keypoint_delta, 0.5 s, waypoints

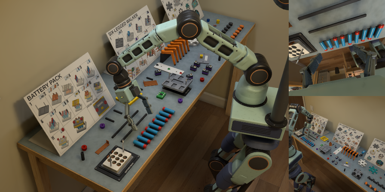R -1 1081 1215, 42 87 -25, 51 0 86, 118. Base. Camera 1173, 0 61 79, 100 -1 0

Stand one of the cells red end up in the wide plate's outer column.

R496537545564479550485481417 B500500500
